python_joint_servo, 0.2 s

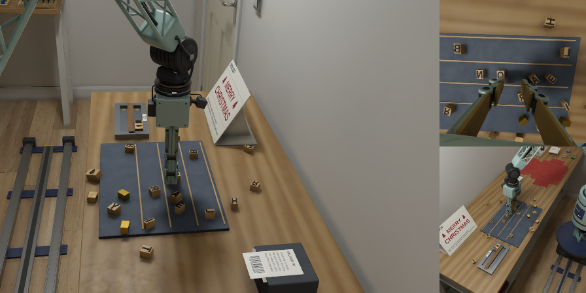R joints 4 34 107 1 38 50, 764 -53 68, 2 1 -100, -82 -57 -2, 46. Torso joints 6. Base. Camera -185 -690 820, 77 40 -51, 50 -86 7
arm.servo_j([0.077, 0.596, 1.873, 0.018, 0.655, 0.870])
arm.gripper.move(0.046)
torso.move(0.006)
base.move(0.000, 0.000, 0.000)

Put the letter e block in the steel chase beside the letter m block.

arm.servo_j([0.150, 0.566, 1.941, -0.006, 0.638, 1.122])
